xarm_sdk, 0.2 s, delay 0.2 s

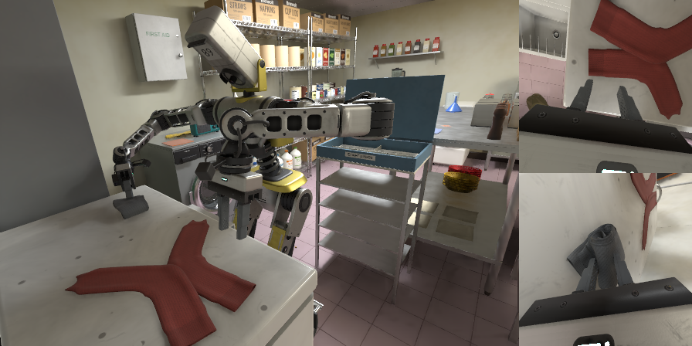R 459 -218 890, 26 77 -59, 19 56 81, 30. L 442 349 983, 18 1 -98, 2 -100 -1, 45. Base. Camera 717 721 1266, -66 -67 -34, -70 71 -6
right.set_servo_cartesian([459.1, -218.3, 890.1, 125.9, 0.0, 161.4])
right.set_gripper_position(229)
left.set_servo_cartesian([442.0, 349.4, 983.1, -179.7, -10.1, 1.2])
left.set_gripper_position(349)
base.move(0.0, 0.0, 0.0)

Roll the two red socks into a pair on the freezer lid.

right.set_servo_cartesian([457.4, -225.0, 902.8, 125.8, 0.1, 161.5])
left.set_servo_cartesian([442.0, 349.4, 983.3, -179.7, -10.1, 1.2])
base.move(-0.1, 0.0, 0.0)
